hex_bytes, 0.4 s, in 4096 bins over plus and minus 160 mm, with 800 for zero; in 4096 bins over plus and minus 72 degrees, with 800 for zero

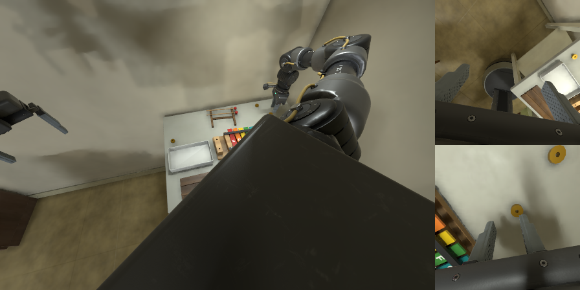R 337 613 656, 0 100 0, 1 0 100, 36. L -473 316 209, 0 100 0, 66 0 75, 110. Base. Head -49 57. Camera 689, 0 84 54, 100 0 0

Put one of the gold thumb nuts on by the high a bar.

7CC8B49A88087FA8E0ABE800800800800800800000800800800800800
